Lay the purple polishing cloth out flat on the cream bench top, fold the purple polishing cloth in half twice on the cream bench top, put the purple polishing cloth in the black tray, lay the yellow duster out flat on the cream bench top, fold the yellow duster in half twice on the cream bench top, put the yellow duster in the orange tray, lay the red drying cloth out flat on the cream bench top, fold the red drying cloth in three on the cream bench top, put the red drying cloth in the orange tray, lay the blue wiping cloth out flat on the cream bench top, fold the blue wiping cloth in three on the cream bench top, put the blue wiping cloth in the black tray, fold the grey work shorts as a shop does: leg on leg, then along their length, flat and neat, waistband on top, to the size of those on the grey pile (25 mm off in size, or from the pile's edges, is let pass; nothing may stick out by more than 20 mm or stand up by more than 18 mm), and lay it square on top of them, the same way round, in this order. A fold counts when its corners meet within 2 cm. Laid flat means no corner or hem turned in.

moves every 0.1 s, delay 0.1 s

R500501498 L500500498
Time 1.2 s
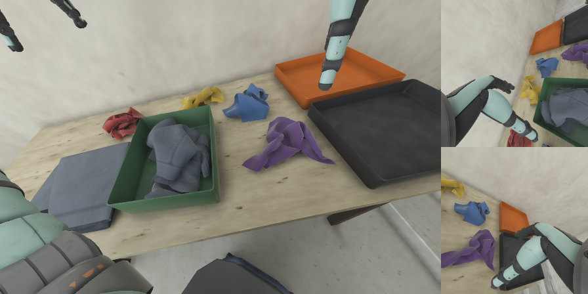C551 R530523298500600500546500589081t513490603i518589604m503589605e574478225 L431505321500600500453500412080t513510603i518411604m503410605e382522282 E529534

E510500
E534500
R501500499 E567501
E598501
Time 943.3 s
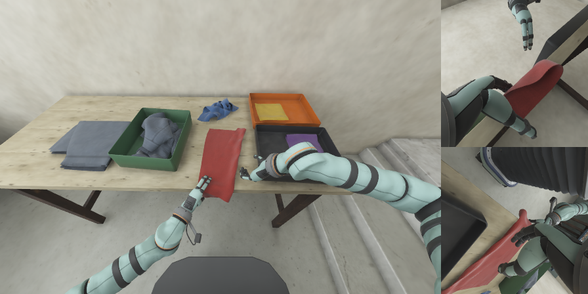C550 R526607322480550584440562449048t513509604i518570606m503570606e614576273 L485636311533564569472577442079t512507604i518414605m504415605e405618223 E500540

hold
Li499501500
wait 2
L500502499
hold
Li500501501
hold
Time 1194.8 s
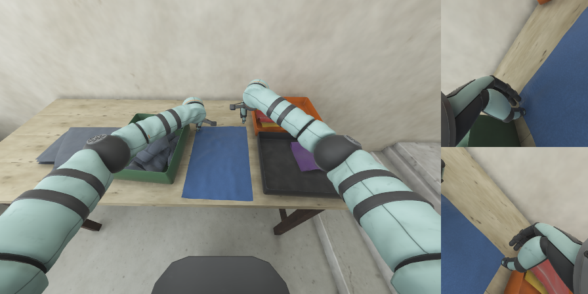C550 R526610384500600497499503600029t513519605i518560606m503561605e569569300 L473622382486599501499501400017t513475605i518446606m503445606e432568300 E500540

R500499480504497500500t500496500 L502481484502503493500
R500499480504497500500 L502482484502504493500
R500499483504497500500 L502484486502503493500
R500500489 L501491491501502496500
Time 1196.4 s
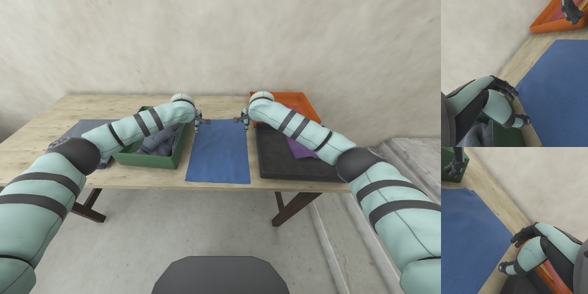C550 R526608375500600507493493599044t513511605i518568606m503567605e582574300 L475610375500600507493507401044t513489605i518432606m503433606e417567301 E500540

hold
hold
hold
hold
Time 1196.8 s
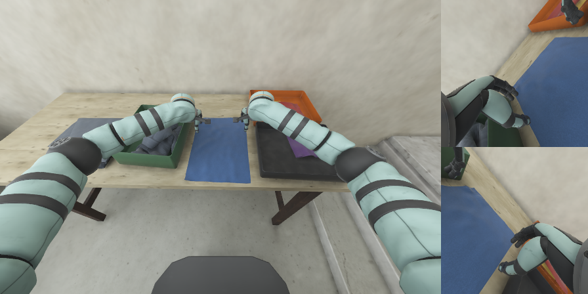C550 R526609374500600506493494600044t513511605i518568606m503567605e582573295 L475611374500600506493506400044t513489605i518432606m503433606e417567296 E500540

hold
hold
hold
hold
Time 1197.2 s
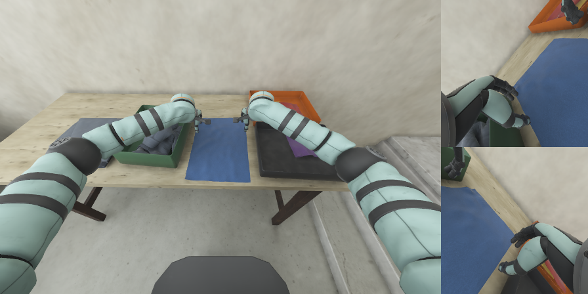C550 R526609374500600506493494600044t513511605i518568606m503567605e582573296 L475611374500600506493506400044t513489605i518432606m503433606e417567297 E500540

hold
R500499491502499500500t500496500i500504500m500504500 L500498491502501500500t500504500i500497500m500496500
R500498483504497501500t500491500i500509500m500510500 L500496483504503499500t500509500i500491500m500490500
R499496474507496501500t500486500i500514500m500515500 L501494474507504499500t500514500i500486500m500486500
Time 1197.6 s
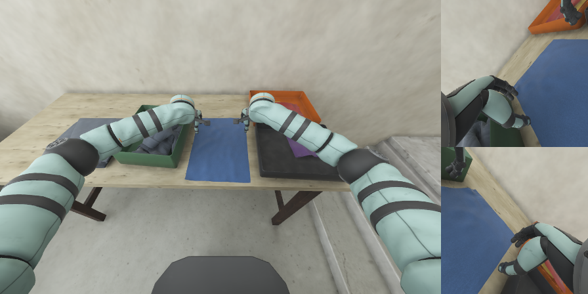C550 R526609372500600508491492599048t513509605i518570606m503570605e583574295 L475610372500600509492509401048t513491605i518430606m503430606e416567297 E500540

R499495467509495501500t500486500i500513500m500514500 L501493467509505499500t500514500i500486500m500487500
R499495464509494502500 L501492464509506498500
R499495465508494502500 L501492464509506498500
R500495466508495501500m500501500 L501493465509505498500
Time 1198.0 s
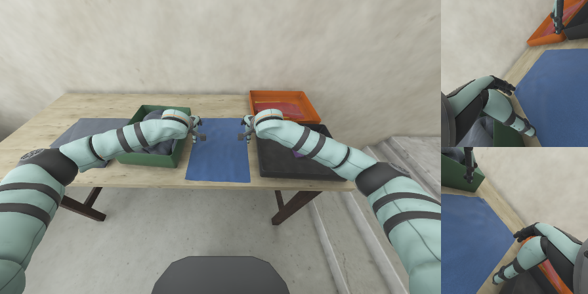C550 R526606358496598521484478596079t513494605i518585606m503585606e594578289 L475607359504597522484522404078t513506605i518415605m503416606e405570291 E500540

R501495465509495501500 L501494465508505498500
R502496465509494502500 L500494464509506499500e481503485
R501498465509494502500e520505480 L499495463509506498500
R500501464510495503500 L496500465510505497500
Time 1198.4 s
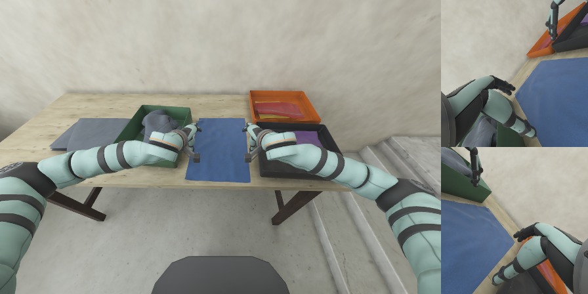C550 R526604344491593535477464591079t513493604i518585606m503586606e603582280 L476603343509593535477536410079t512506604i518414605m503415606e396572284 E500540

R499505463510495503500 L492505467511505497500
R499507463511495503500 L492507467511505496500
R499507463511495504500 L493508467511505496500
R500507464511495504500e513512469 L492509467511505496500e482509470
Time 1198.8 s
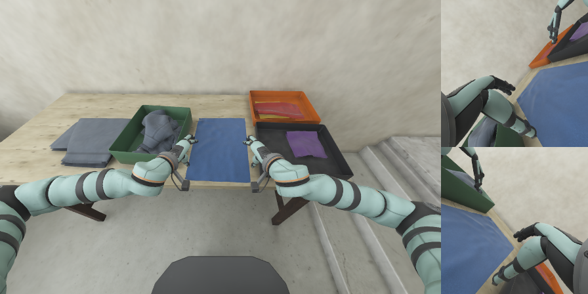C550 R526605328484586548472449581079t513493604i518585606m503586606e610588269 L473604329517585549473552419079t512507604i518415605m503415606e387578273 E500540

R499508464511495504500 L491509467511505496500
R499508464511495504500 L491509467511505496500
R500510467511495504500e510509468 L492511468511504496500
R500519478509496504500 L496520476509504497500e493511474
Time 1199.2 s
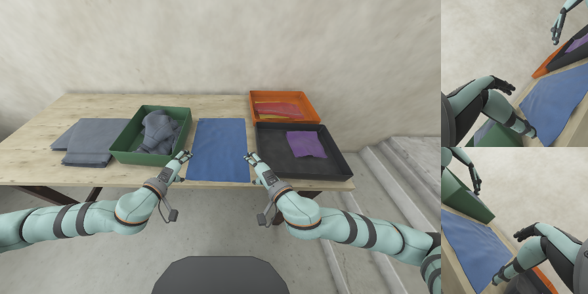C550 R525607313475576560470435569079t513493604i518585606m503586606e615594254 L470607315526575561471566431079t512507604i518415605m503415606e379582259 E500540

R500528489507497503500 L499530487507503497500
R501534495506498503500e498510480 L499535494506502497500
R501537497505498503500 L498536497506502498500
R501537503504498502500 L499535502504502499500e507514495
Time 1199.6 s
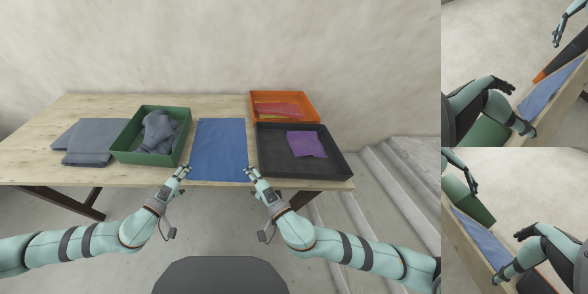C550 R525619309468567567471426561079t513493604i518585606m503586606e617598244 L469619310532566568472575440079t512507604i518415605m503415606e378588249 E500540

R501534508503499501500 L500533507502501499500
R501526510 L500526510
R500517509 L500518509
R500509505 L500509505
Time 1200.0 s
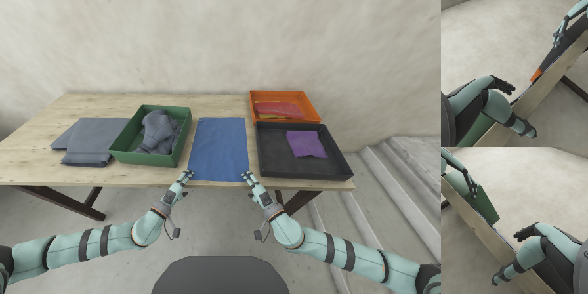C550 R525631312466564569472423558079t513493604i518585606m503586606e613602240 L469631314533564569472577443079t512507604i518415605m503415606e382594247 E500540

L499503501500500500500
hold
hold
R500504500e500498504 L501504500
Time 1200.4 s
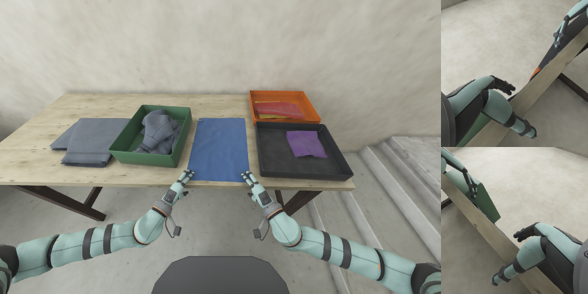C550 R525632313467564569471424558079t513493604i518585606m503586606e612603241 L469632315533564569472577443079t512507604i518415605m503415606e383595248 E500540

R500508501 L501508501
R500509500 L500508500
R500508499 L500508499
R501504499
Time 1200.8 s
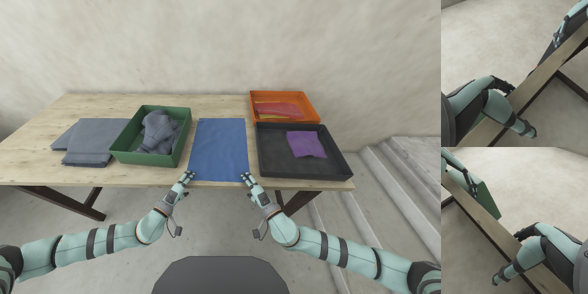C550 R525636314467564569471423558079t513493604i518585606m503586606e612604242 L469635315533564569472577443079t512507604i518415605m503415606e384596248 E500540

hold
L500502500i500501500m500501500
Ri500499500m500499500
hold
Rm500498500
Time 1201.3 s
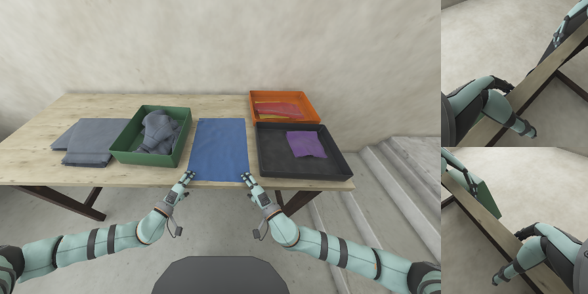C550 R526636314467564569471423558080t513493604i518586605m503586605e612604242 L469635315533564569472577443080t512506604i518414605m503414605e384597248 E500540

R500503500
R500504500 Li500502500
Lm501502500
R500503500499499500500i499498500m501498500
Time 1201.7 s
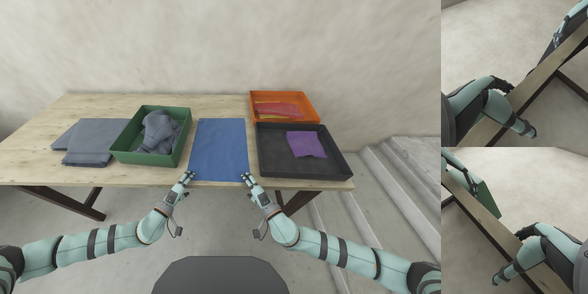C550 R526636314467564569472423558080t513493604i518586605m503586605e611604242 L469635315533564569472577443080t512506604i518414605m503414605e384597248 E500540

Li500501501
hold
R500503499m500497500
Li499502501m500502500
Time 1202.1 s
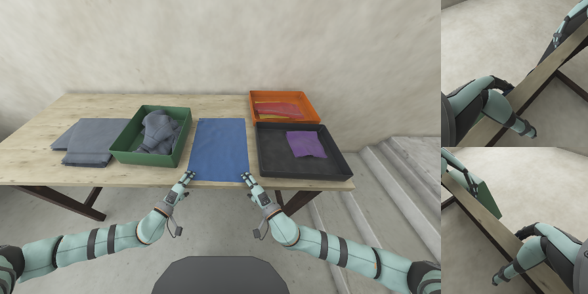C550 R526636314466565568471424558080t513493604i517586605m504586605e612604242 L469635315533564569472577443080t512506604i518414605m504414605e384597248 E500540

hold
R500502499i500497501m500496501
Li500502500
hold
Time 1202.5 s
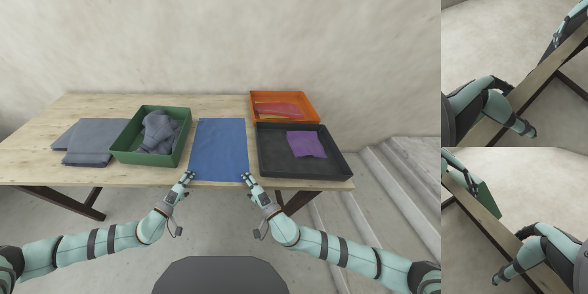C550 R526636314466565568471424558080t513493604i517586605m504586605e612603242 L469635315533564569472577443079t512506604i517415606m504415605e384597248 E500540

Lm499501500
Ri501497501m500496501 Li500501500
Li500501499
L500503499i500501499
R500503498 L500503498i500501499
R500503496 L500503496i500501498
R501503494 L501503493i501500498
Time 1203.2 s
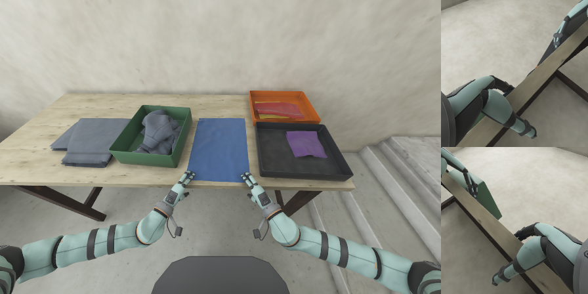C550 R526636314466564568471424558079t513493604i518585605m504586605e612603242 L469635315533564569472577443078t512506604i517415606m503415605e384597247 E500540

R501503493 L502502491i501499498m501501501
R501503493 L502502491
R502503492500501499500 L501502492i500499501
R502503492i499498501 L501502491i500500501
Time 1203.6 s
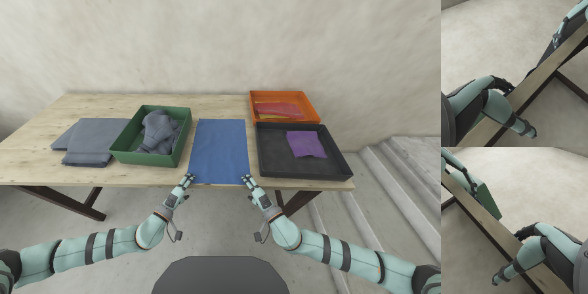C550 R526636311466565568471424558079t513493604i518585605m504585606e613603240 L470635312533564569472577443080t512506604i518414604m503414605e384597246 E500540

R501503492 L501502491i500501501
R501503492m499496500 L502502492
R501503493 L502502491i500501501
R501503493 L501502491499500500500m500503500
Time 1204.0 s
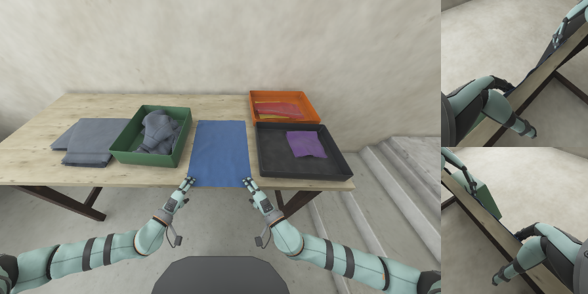C550 R527636308467565569471424558079t513493604i517585606m503585606e613603238 L470635308533564569472577443080t512506604i518414605m504414606e384598244 E500540

R501503493m500496500 L501503492
R501503494 L501503493
R501503495m501497500 L501502495m500503500
Ri501498500 Li500502500
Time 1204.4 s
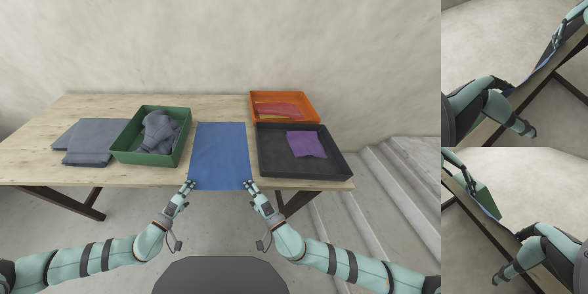C550 R527636306467565569471424558079t513493604i517585606m503585605e614603236 L471635305533564569472576442080t512506604i518413605m504414605e383598242 E500540

hold
Lm500503500
Li499502501
hold
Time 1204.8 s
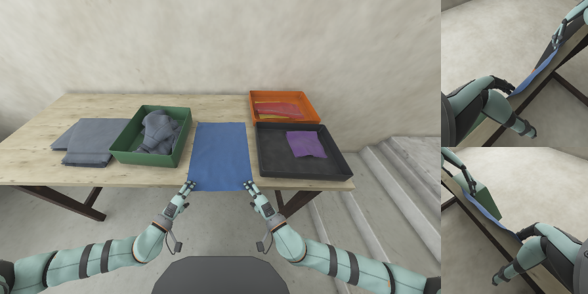C550 R527636305467564569471424558078t513493604i518584606m503584605e614603235 L471635305533564569472576442079t512506604i518414605m504415605e383598241 E500540

R500503499i501499499m500498500 L500502499
R500498500i501500499 L500497500
R500492501i500500499m501499501 L500491502i500502500
R500492501i500502498m500501500 L501492502i501500500m499500500
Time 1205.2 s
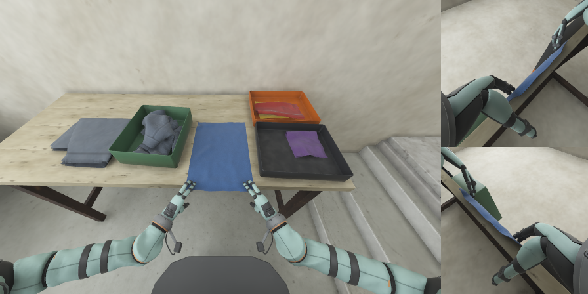C550 R527635305467565569471424558077t513493604i518582606m503583605e614603235 L471635305533565569472576442078t512506604i517415606m504416605e383598241 E500540

Rm500502500 Lm500498500
hold
Ri500504499
Rm500501500
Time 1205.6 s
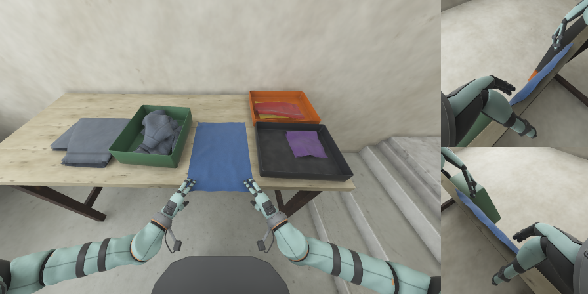C550 R527632306467565569471424558077t513493604i518581607m504584605e615602236 L471632305533565569472576442078t512506604i518415606m503415605e383597242 E500540

hold
hold
L500503500
hold
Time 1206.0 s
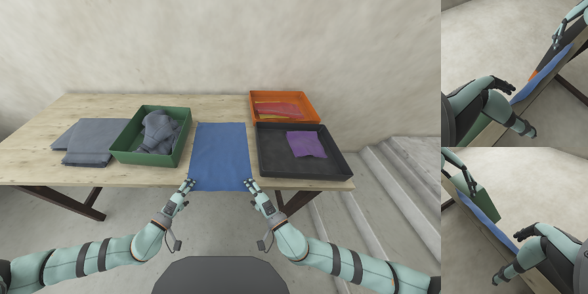C550 R527632306467565569471424558079t513493604i518585606m504585605e615602236 L471632305533565569472576442079t512506604i518415606m504415605e383597242 E500540

hold
R500500502t500502500i500501500m500498500 L500500501t500498500m500502500
R499499504t500507500i500496500m500493500 L500498503t500492500i500506500m500507500
R499499504500500501500t500512500i500491500m500488500 L501498504t500488500i500510500m500512500
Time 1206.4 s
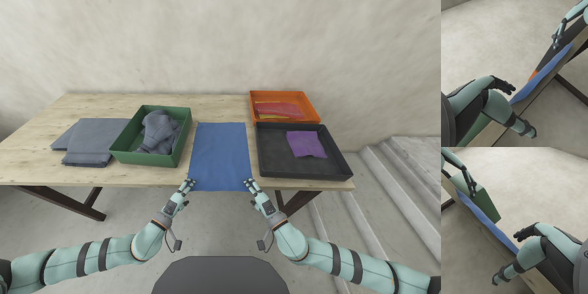C550 R527632306467565569471424558078t513494605i518585606m504585605e615602236 L471632306533565569472576442078t513506604i518415606m504416605e383597242 E500540

R499499504t500511500i500490500m500488500 L501499504501500500500t500488500i500510499m500512500
R499499504t500510500i500491499m500489500 L501499504t500490500i500509499m500510500
R499500504t500505500i500492500m500495500 L501499503t500495500i500504500m500505500
R499500504t500504500i500497500m500497500 L501499503t500499500i500501500m500501500
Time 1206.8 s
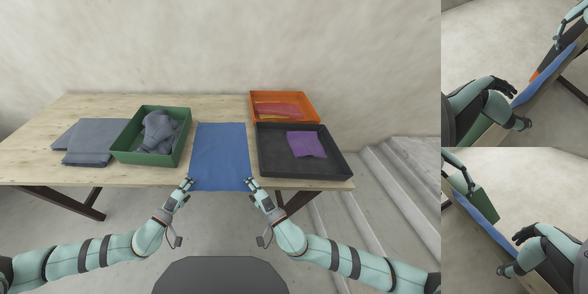C550 R527631308467565569472424558053t513507605i518573606m504571605e614602237 L471631308533564569472577442051t513492605i518428605m504429605e383597243 E500540

R500500504t500501500 L501499504t500496500i500503500m500501500
R500500505t500505500i500498500m500497500 L500500505t500499500i500502500
R500500505t500500499i500500499m500499500 L499500505t500498500i500502500
Rt500505499i500496499m500498499 Lt500493500i500505500m500504500
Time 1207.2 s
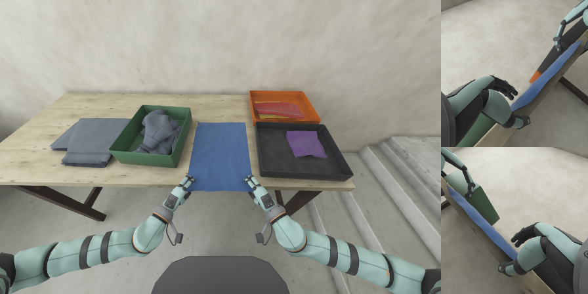C550 R526630311467565569472424558044t513512605i518569606m504567605e614602239 L472630310533564569472577442045t513489605i518431605m504431605e383597245 E500540

R500502500t500499500i500499500m500501500 Lt500500499i500501500m500501500
Lt500502500
hold
hold
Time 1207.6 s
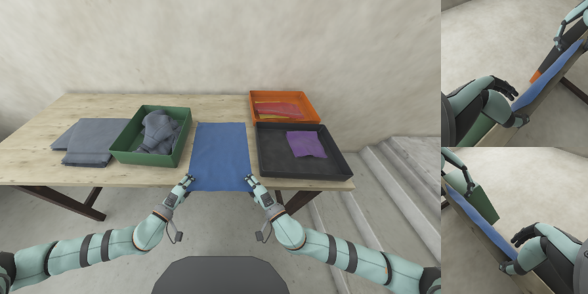C550 R526630311467565569472424558043t513512604i518568605m504567605e614602239 L471629311533564569472577442042t513487604i518433605m504433605e383597245 E500540

hold
R500500498501500501500t500506500i500494500m500494500 L501500499501501500500t500494500i500506500m500506500
R501498497503500501500t500511500i500489500m500489500 L502499497502501499500t500488500i500511500m500511500
R501497497503500501500t500512500i500488500m500488500 L501499497503500499500t500488500i500512500m500512500
R500498497503500501500t500511500i500487500m500488500e501498500 L501498497503500499500t500488500i500512500m500512500e500500501
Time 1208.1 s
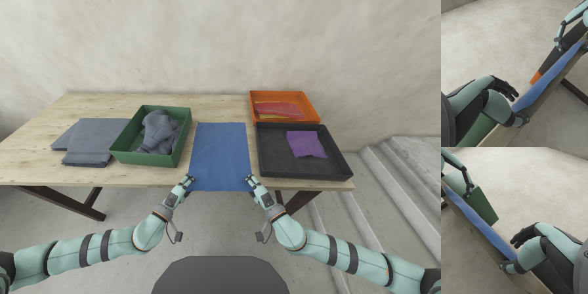C550 R527629311466563570472422556034t513516605i518562606m504562606e614602239 L472629310534563570472578444033t513484605i518438605m504438605e383597245 E500540

R500498497503500501500t500510500i500494500m500494500 L500498498503500499500t500498500i500502500m500501500
R500498497502500501500t500498500i500494500m500494500 L500499497502500499500t501495499i500504499m500502499
R500498495502500501500t500505498i500495499m500497499 L500498495501500499500t500496500i500504500m500504500
R500498494t500508498i500493498m500496499 L500498494t500498500i500502500m500502500
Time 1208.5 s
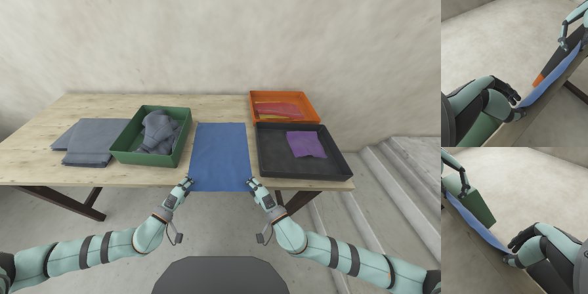C550 R527627310465560572474420554014t513525605i518551606m504551606e614602238 L472627309535560572473580447016t513475605i518447605m504446605e383597244 E500540

Rt500510498i500494498m500497499 Lt500494498i500504499m500503499
Rt500499501i500502501m500500501 Lt500499500i500501500m500501500
R500502499t500497501i500502501m500501500 Lt500496499i500503499m500502500
Rt500502500i500499500m500499500 Lt500494498i499505498m500502499
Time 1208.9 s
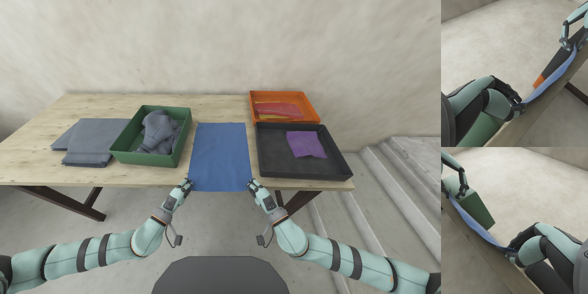C550 R527626309465559573474419553002t513532603i518545604m504548605e615602237 L472626308535559572474581447007t513470604i518451605m504450605e383597244 E500540

Rt500499500i500501500m500499500 Lt500501500i499500500m499500500
Rt500504500i500496500m500496500 Lt500499500i500501500m500501500
Rm500495500 Lt501496499i500503500m500502500
Ri500495500m500495500 Lt501493498i500505499m500503499
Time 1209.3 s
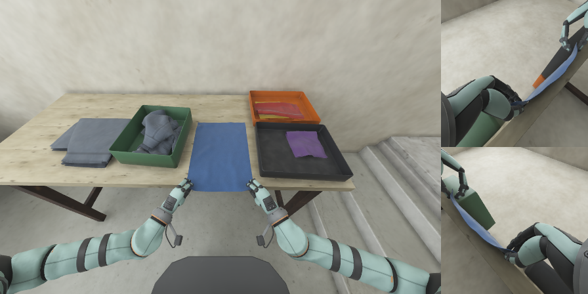C550 R527626309465559573474419553002t513531604i518545605m504546605e615602237 L472626308535559572474581447003t513468603i517453604m503451605e383597244 E500540

Rt500504500i500495499m500495500 Lt501493498
Rt500505500i500494499m500495500 Lt499500502i500501501m500503501
Rt500506500m500495500 Li500502501m500503501
Rt500506498m500497498 Lt499505501i500504500m500504500
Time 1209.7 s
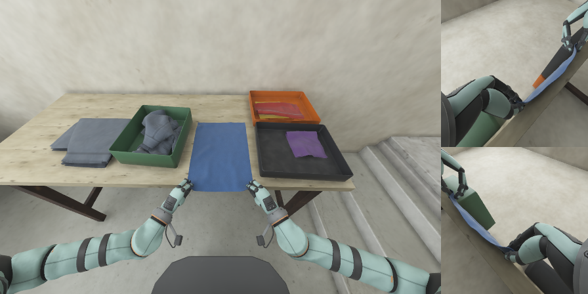C550 R527626309465559573474419553000t513531605i518543606m504542606e615602237 L472626308535559572474581447000t513465603i517455605m503454605e383597244 E500540

Rt501513496i498493497m500494497 Lt500504500i500506499m500505500
Rt501518494i498490496m500493497 Li500506499m500505500
Li500505499m500505500
Lt500494498i500502499m500500499
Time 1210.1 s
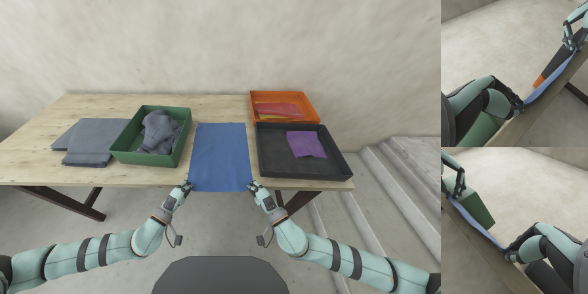C550 R527626309465559573474419553000t512531606i517540605m503540606e615602237 L472626308535559572474581447000t513471605i518459605m503459605e383597244 E500540

Lt501488497i499504498m501501498
Lt501485496i499506498m501502498
R500500501499500500500 L500500500500499500500
R500496503496501498500 L501496502497498501500
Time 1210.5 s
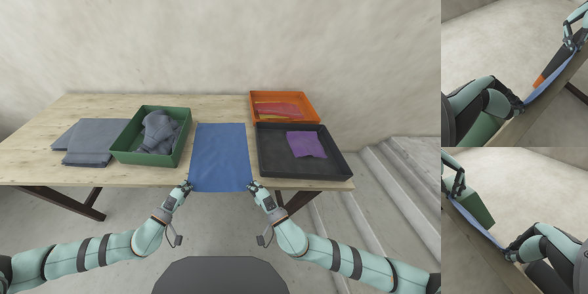C550 R527626309465559573474419553000t512531606i518541605m503539606e615602237 L472626308535559572474581447000t513469605i517460605m504460605e383597244 E500540

R499492505493503497500 L501491505494497503500
R499488508490505496500 L501486509491496504500
R499486511488505495500 L501485511489494505500
R498486514488505495500 L501486513488494506500
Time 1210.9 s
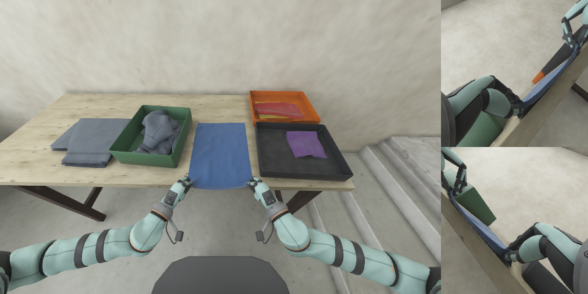C550 R527623311470567568473426562000t512531606i518541605m503539606e615601241 L472622311530567568473575439000t513468605i517459605m504459605e383595246 E500540

R499487516487506495500 L501487515487494506500
R499488517487506495500 L501488516487493505500t501488496e510495527
R499489518487506496500 L502489517487493505500
R498488517487506496500e486497531 L502488517488494506500
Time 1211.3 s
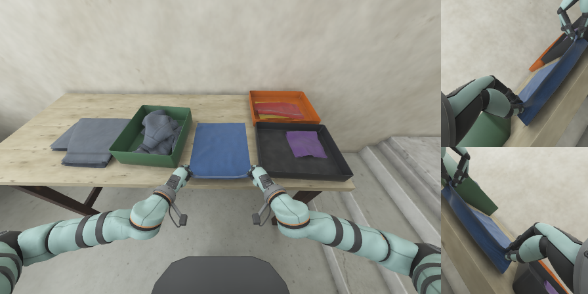C550 R527617318481581555474441577000t512532606i518541605m503538606e612600252 L472616317518580557475559424000t513468605i517459605m504459605e386594256 E500540

R499488517487506496500 L502488517488494506500
R500490518486506496500 L501490519487493505500
R500492519486506497500 L501491521487493504500
R499494520487506498500 L502493521487493504500e519492527
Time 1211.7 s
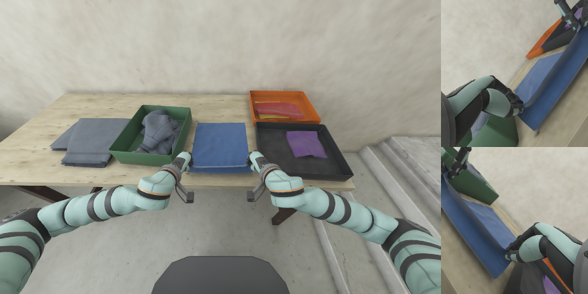C550 R526612326491592539479460589000t512532606i518541605m503538606e605598264 L472611325506591541479541412000t513468605i517459605m504459605e393593267 E500540

R499495521487506498500 L502495521486493504500
R499494521487506497500 L502494522487494504500
R499495521487506498500 L502496521487494503500
R500500520487506499500e484488523 L501500521487493503500
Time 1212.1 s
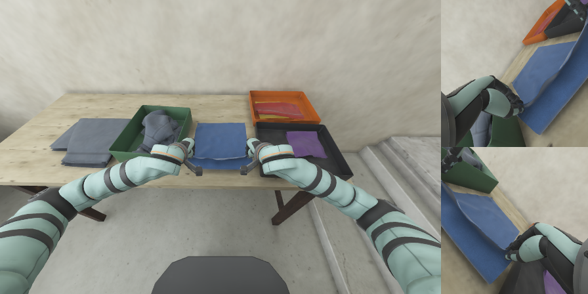C550 R526610335497598520486480597000t512532606i518540605m503538606e596596275 L473609335497597522486521403000t513468605i517459605m504459605e402589279 E500540

R501504520487506499500 L501504521487493502500
R500506521487507499500 L501507521487493502500
R500507521487507500500 L501508521488493502500
R500508520488506500500 L500507520488493502500
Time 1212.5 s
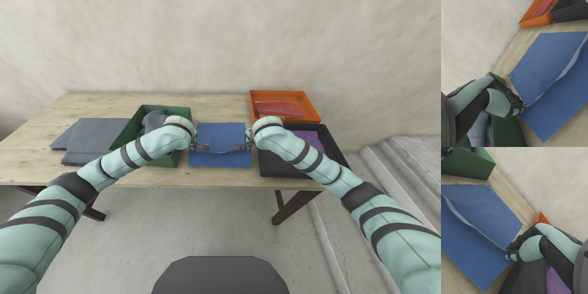C550 R526610343500600499496501600000t512532606i518540605m503538606e588591284 L473610344492600500496500400000t513468605i517459605m504459605e411585287 E500540

R500509519489506500500 L501507519488493501500
R501511519490506500500 L501509519490494500500
R501512519491505500500 L501512518492495500500
R500512518492504500500 L500513517493495500500
